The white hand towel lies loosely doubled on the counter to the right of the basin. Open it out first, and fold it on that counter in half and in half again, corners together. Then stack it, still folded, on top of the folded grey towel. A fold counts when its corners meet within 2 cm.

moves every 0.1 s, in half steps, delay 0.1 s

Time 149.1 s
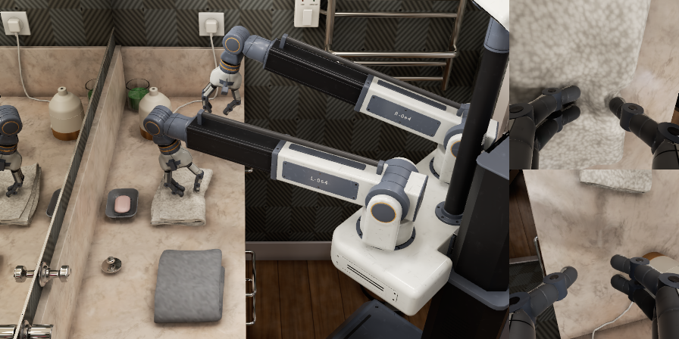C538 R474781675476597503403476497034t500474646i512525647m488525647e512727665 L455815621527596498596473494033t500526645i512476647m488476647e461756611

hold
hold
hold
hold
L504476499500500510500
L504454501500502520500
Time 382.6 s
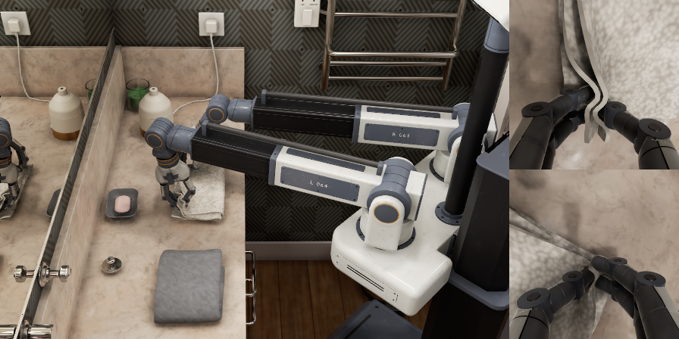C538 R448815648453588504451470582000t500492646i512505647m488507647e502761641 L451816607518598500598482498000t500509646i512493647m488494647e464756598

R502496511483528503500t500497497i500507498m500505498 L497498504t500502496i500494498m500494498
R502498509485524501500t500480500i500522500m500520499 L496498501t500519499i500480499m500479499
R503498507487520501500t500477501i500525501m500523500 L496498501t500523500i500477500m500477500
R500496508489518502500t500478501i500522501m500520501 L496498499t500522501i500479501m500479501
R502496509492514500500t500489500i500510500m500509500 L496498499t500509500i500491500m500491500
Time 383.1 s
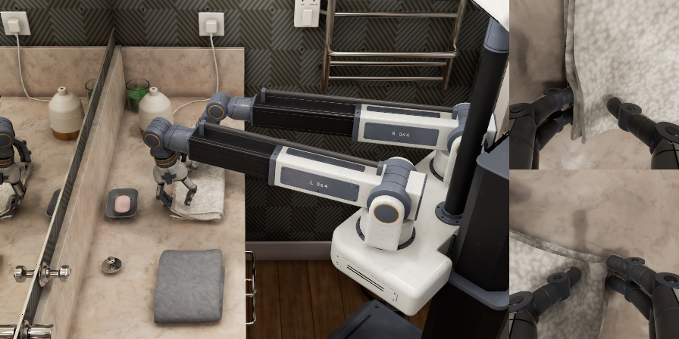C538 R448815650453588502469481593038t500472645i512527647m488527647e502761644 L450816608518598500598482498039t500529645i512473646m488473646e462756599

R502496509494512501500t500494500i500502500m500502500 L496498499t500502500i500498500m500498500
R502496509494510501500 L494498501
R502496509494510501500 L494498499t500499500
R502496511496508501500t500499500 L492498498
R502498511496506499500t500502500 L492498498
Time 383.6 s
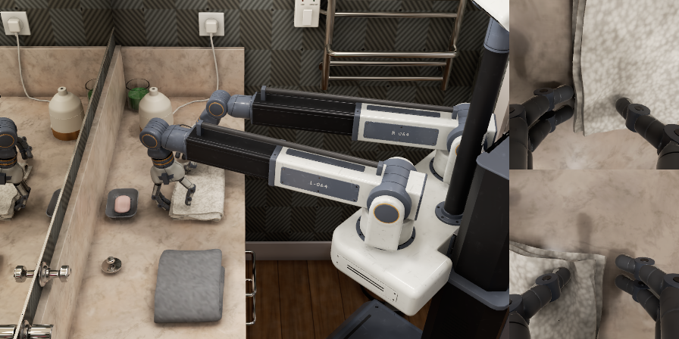C538 R448815653453588502478486597046t500466645i512530647m488529647e501761646 L448816608518598500598482498043t500531645i512471646m488471646e461756599

R502498511496506499500t500503500 L492498500
R502496509496506501500 L494498501
R502496509498504502500t500502500 L496498501
R502496509 L496496499
R503498507500502500500t500501500 L498496500
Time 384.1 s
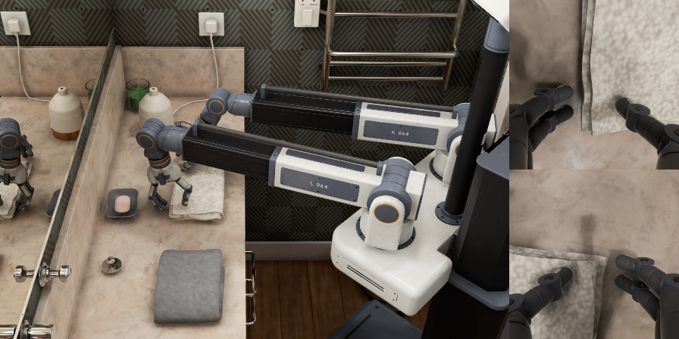C538 R448815655453588501482489598043t500469645i512529647m488529647e501761649 L445817608518598500598482498043t500531645i512471646m488471646e458757599

L498496500
hold
R502496500
Rt500501500
hold
R502492500 L504494499t500505500i500495500m500495500
R505476503 L504478499500496502500i500494500m500494500
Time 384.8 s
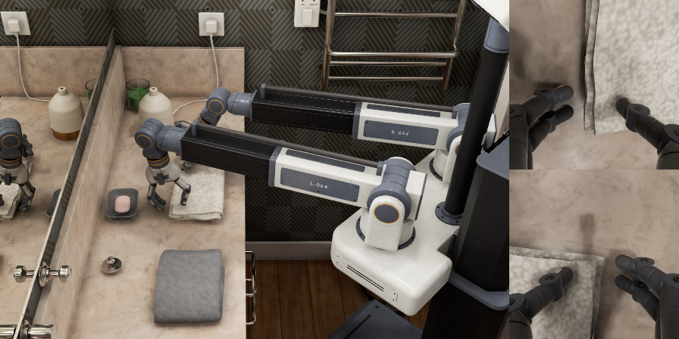C538 R448815656453588501483489598042t500470645i512529647m488529647e501761649 L445817608518598500598482498044t500531645i512470646m488470646e457756599

R509456506 L506460501500492502500
R519446514 L512452502499482504500
R526446522 L520456502498470508500
R532452525 L522466501496464509500
R532462525 L522476503496464507500
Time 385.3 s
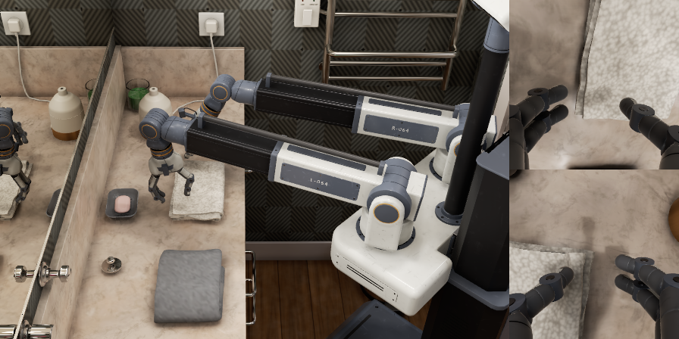C538 R451804659453588501483489598042t500470645i512529647m488529647e504753652 L447808608513599501598486514053t500535645i512465646m488465646e461749598

R531466527 L522482503496464507500
R531468527 L522482503498462510500
R533468525 L522482503498462510500
R533468527 L522484503496464507500
R531470527 L522484505496464507500
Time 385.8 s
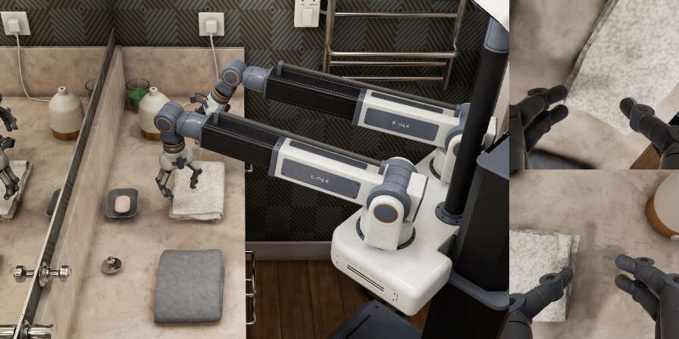C538 R460795667453588501483489598042t500470645i512529647m488529647e513745658 L452804609505600502587495549053t500535645i512465646m488465646e472745598

R531470527 L522486505496462507500
R532470525 L520488502497462505500
R530470525 L520492502499464504500
R528472522 L520496502499464504500
R530472525 L520498502500462502500
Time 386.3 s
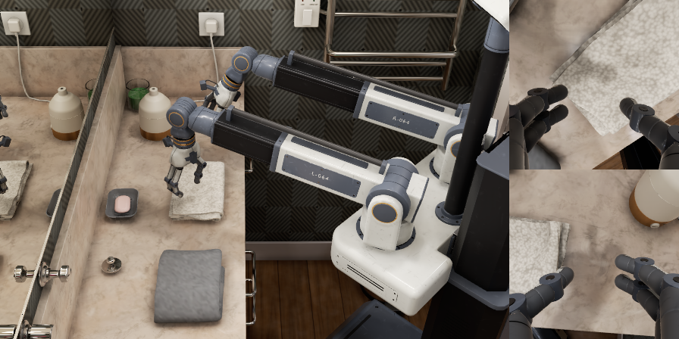C538 R467789673453588501483489598042t500470645i512529647m488529647e520739664 L457802610500600500567500575053t500535645i512465646m488465646e480743599

R530474523 L518498502500462500500
R528476522 L518498502500462500500
R528476522 L518500502498462500500
R528474524 L518500502498462502500
R528472524 L518500502500462502500
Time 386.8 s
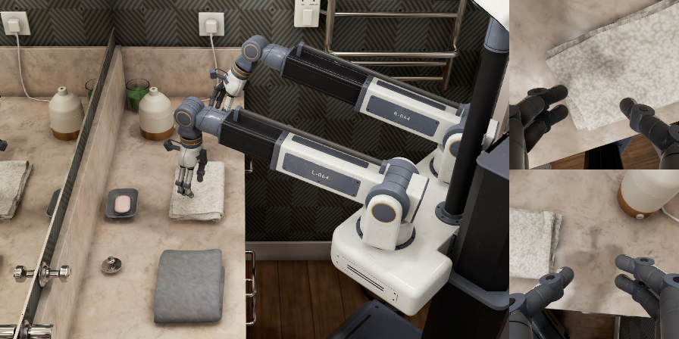C538 R474783679453588501483489598042t500470645i512529647m488529647e526734669 L461802610500600499537501593053t500535645i512465646m488465646e484744600

R528474522 L520500502500462500500
R528474522 L518500504500462500500
R526476522 L518500504500464500500
R525478519 L516500501500468500500
R519482514 L514500501500474500500
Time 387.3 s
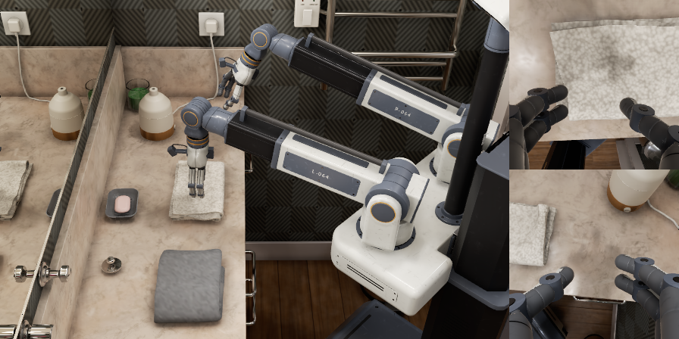C538 R481777685453588501483489598042t500470645i512529647m488529647e532729673 L465803611500600499505501600053t500535645i512465646m488465646e488745600

R512488509 L508500500500484500500
hold
hold
hold
L496512499
L490530500
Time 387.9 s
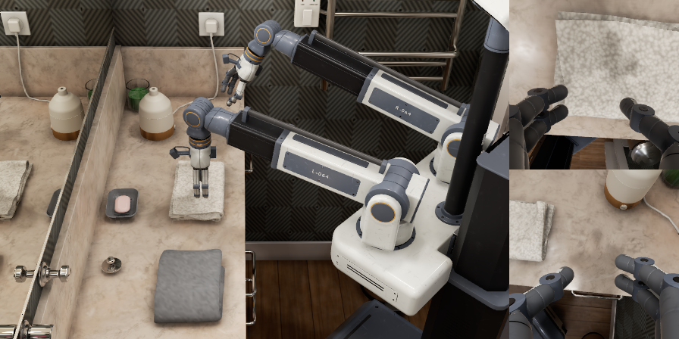C538 R482776686453588501483489598042t500470645i512529647m488529647e533728674 L466803611500600499498501600053t500535645i512465646m488465646e488746600

L484544499
L484548499
L488544499
L494536501
L500526500
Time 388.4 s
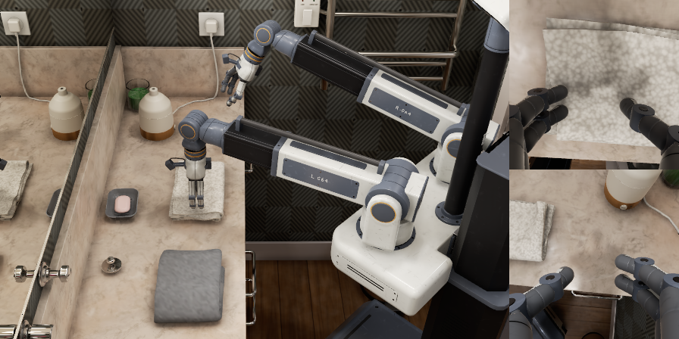C538 R482776686453588501483489598042t500470645i512529647m488529647e533728674 L462815611500600499498501600053t500535645i512465646m488465646e484755601

L502522498
L502512498
L502506500t500501501m500500501
hold
hold
Li500500501
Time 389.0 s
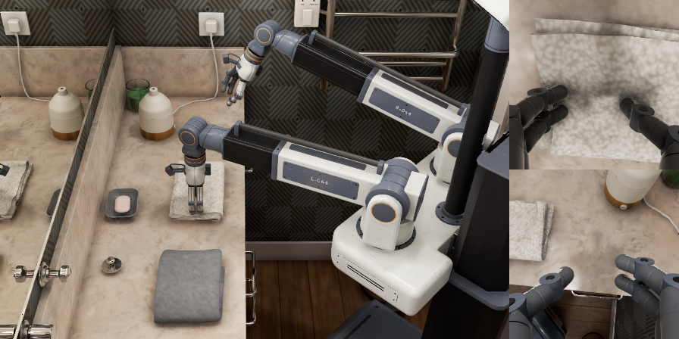C538 R482776686453588501483489598042t500470645i512529647m488529647e533728674 L462818611500600499498501600053t500535646i512465646m488465647e485757601

Lt500496500i500504501m500504500
L502504502t500495500m500505500
L501504504t500495500i500505500
L501504506t500495500i500505500m500505500
L501506506t500495500i500505500m500505500
L501506506t500495500i500505500m500505500
L501504506500500500500t500495500i500505500m500505500
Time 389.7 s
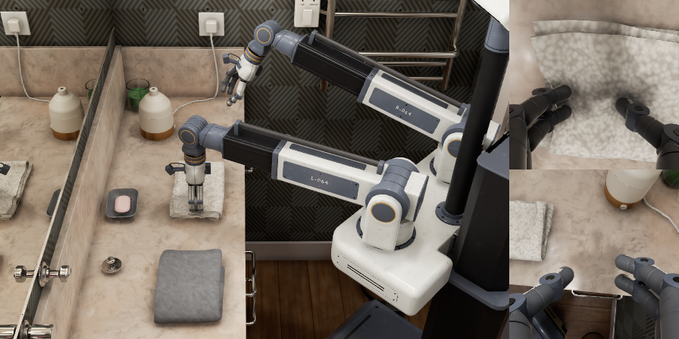C538 R482776686453588501483489598042t500470645i512529647m488529647e533728674 L462819612500600499498501600043t500530646i512470647m488470647e484757602

L501504506t500495500i500505500m500505500
L502504509t500495500i500505500m500505500
L502504509t500495500i500505500m500505500
L501504506498500500500t500495500i500505500m500505500
L501506506t500495500i500505500m500505500
